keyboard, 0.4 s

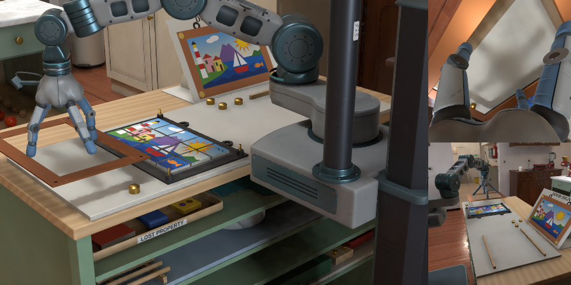R -352 606 1494, 0 100 1, 77 0 64, 136, tips 0 -83 162, 124 0 138, 0 72 164, -124 0 138. Base. Camera 1493, -1 38 92, 100 2 0

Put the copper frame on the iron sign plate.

> d52 r12 w29 z24 thumb 0 -1 0
